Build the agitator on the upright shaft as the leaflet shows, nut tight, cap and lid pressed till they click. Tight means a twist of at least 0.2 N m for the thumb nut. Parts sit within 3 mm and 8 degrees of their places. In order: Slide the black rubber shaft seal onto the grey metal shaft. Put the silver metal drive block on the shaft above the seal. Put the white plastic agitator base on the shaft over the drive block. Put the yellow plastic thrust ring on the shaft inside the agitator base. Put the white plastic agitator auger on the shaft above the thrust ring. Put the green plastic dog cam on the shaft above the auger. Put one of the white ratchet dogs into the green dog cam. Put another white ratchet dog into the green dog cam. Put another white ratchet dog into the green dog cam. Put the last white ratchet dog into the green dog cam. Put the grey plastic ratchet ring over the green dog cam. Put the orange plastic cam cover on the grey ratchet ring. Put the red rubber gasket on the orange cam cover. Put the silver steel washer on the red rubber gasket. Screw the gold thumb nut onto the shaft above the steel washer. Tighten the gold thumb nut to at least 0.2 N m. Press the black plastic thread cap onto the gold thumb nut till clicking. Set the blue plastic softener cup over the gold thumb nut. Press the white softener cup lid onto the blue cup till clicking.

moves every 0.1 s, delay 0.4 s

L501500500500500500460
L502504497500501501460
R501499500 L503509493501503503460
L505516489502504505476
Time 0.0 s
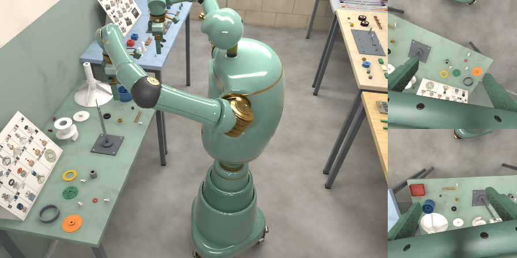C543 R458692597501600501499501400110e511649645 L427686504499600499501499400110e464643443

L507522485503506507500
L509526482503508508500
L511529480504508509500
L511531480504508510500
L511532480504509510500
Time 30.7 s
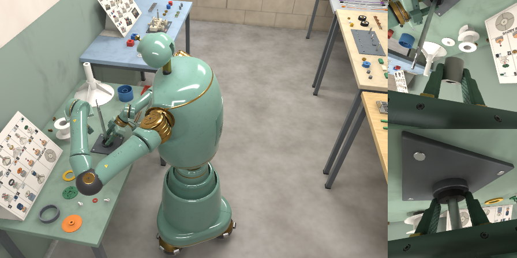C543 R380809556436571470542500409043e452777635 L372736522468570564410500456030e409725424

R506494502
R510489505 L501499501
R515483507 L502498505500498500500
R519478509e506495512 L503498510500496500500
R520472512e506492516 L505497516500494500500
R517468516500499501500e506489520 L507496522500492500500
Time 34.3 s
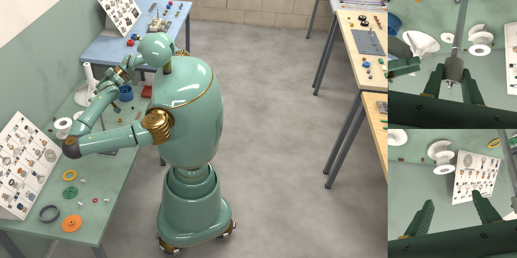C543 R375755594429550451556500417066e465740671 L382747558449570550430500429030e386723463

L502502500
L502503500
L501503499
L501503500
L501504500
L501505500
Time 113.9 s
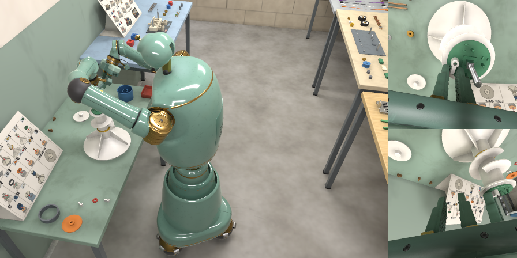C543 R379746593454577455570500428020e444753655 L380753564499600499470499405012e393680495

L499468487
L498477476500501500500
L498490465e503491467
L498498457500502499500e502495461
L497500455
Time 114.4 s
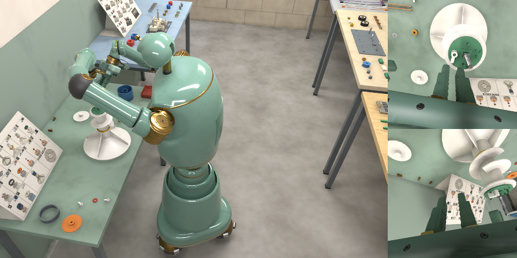C543 R379746593454577455570500428020e444753655 L380739562499600500470499405012e397673491

L497505455499502500500
L497512457499502500500
L496519460499502500500
L495524464499502500500
L495526465499502500500
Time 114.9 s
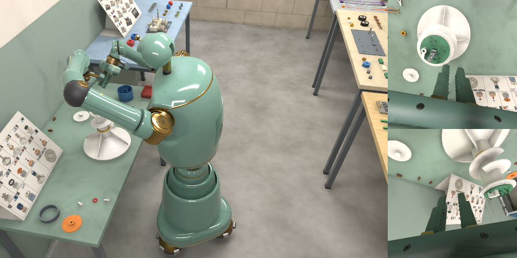C543 R379746593454577455570500428020e443753655 L378735542499600500468500405012e398671470

L495525465500502500500
L495525464500503499500
L496525464
L497525464499502500500
L498525464499503501500
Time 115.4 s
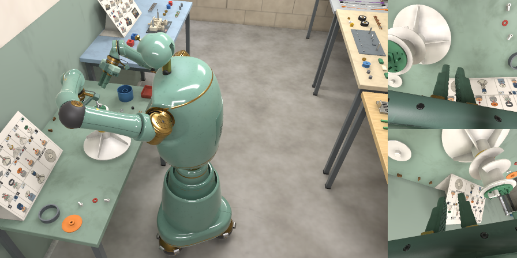C543 R379746593454577455570500428020e443753655 L376746521499600500464499407012e398680451

L498526464
L497526463500502500500
L496526464500502500500
L497527466499502500500
L498529468499502500500
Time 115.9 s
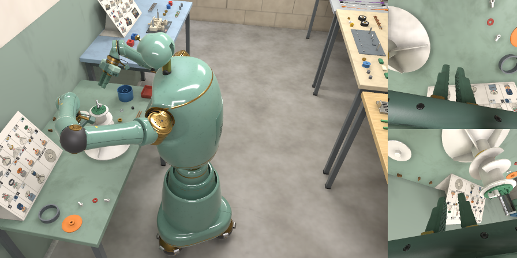C543 R379746593454577455570500428020e443753655 L373761501499600500459499409012e403692435

L497531471500502500500
L496532472500502500500
L496532472500502501500
L496532472500502501500
L496532472500502500500
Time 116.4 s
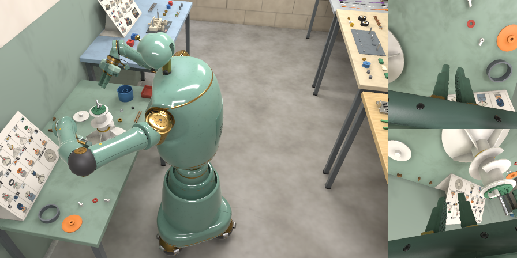C543 R379746593454577455570500428020e443753655 L372775483499600500456499410012e409702424

L496530476500502500500e504509496
L497526483
L497521490499501501500
L499517495
L500514499
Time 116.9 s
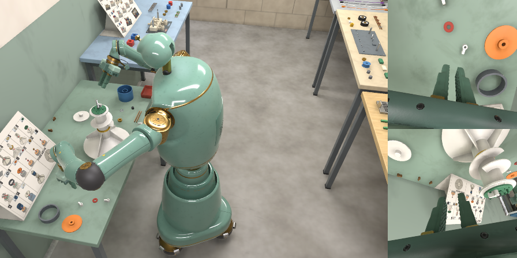C543 R379746592454577455570500428020e443753655 L369793468500600500452500412012e414712418

L501511500e500509501
L501509500e501509500
L501508500
L500505501
hold
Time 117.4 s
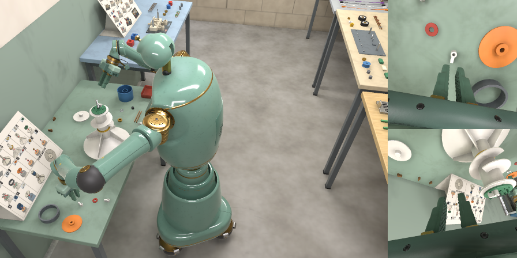C543 R379746592454577455570500428020e443753655 L368805463499600499451499413012e413715419

hold
hold
hold
L501502500500500500504
L501504500
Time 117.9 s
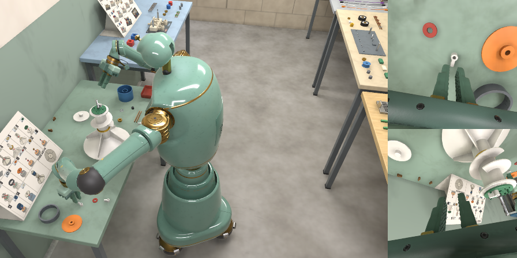C543 R379746593454577455570500428020e444753655 L368809463499600499451499413012e413718420

L501506500500501500500
L501507500
L501507500500501500500
L501507500
L500506500
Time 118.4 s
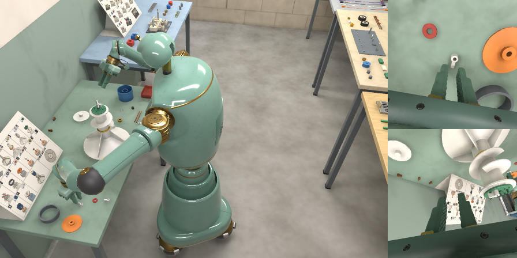C543 R379746593454577455570500428020e444753655 L368810463499600499451499413016e413718420

L500504501
L500503501500501500500
L501503500
hold
hold
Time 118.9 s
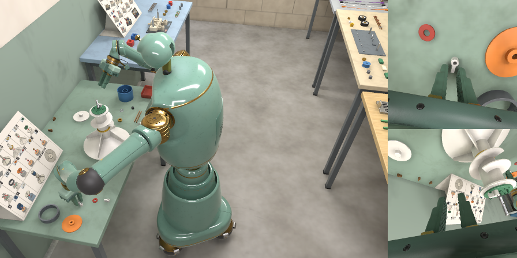C543 R379746593454577455570500428020e444753655 L368814463499600499449499414016e412720421

hold
L500499500500500500495
hold
L500499500500500501497
hold
L501500500500500500497
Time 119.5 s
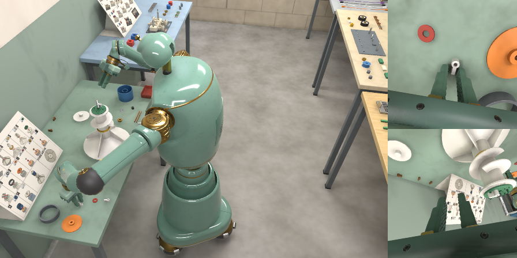C543 R379746593454577455570500428020e444753655 L369815463499600499449499414016e411721421

hold
hold
hold
hold
L500500499500500500504
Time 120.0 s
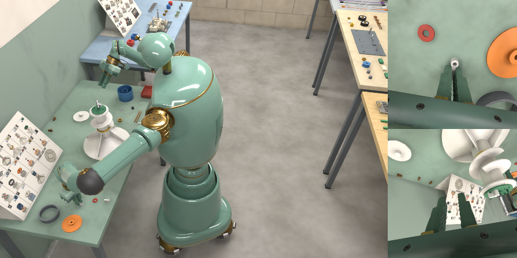C543 R379746593454577455570500428020e444753655 L369815463499600499449499414005e411721421

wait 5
L500492500500501500500
L500483500500502500500
L500474501501503500500
L500468503500505500500
L501465510500509500500
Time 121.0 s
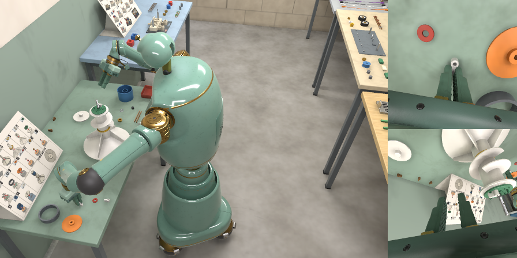C543 R379746592454577455570500428020e444753655 L368814463499600499448499414005e412720421

L501465517500513499500
L503468522500516499500
L504470525500518500500
L504470526500518500500e490485509
L504469527500518499500
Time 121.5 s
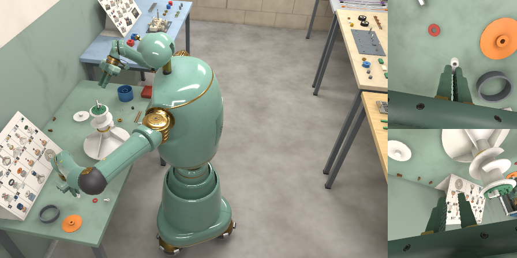C543 R379746592454577455570500428020e444753655 L369799465498600500439499421005e415716418

L505469527500518499500
L505470527500517500500
L506471528500516500500
L507471530500516500500
L508471533500514500500
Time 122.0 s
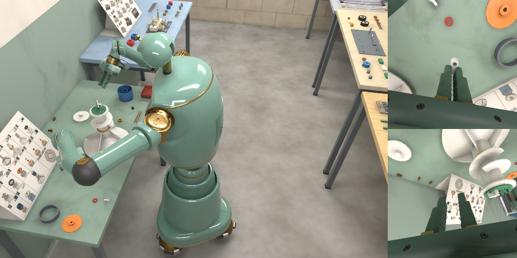C543 R379746593454577455570500428020e444753655 L371780481499600500414499449005e409707423

L510473534500512500500
L510473534500511499500
L509472534500511499500
L508473535501511500500
L509474536501511500500
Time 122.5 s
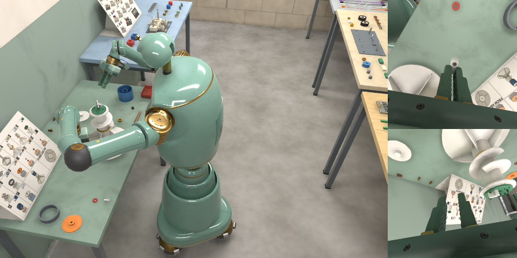C543 R379746593454577455570500428020e444753655 L374764498499600500403499475005e402699433

L510473536500511500500
L511473535500511500500
L511473534501511500500
L511474534501511500500
L510477535500511500500
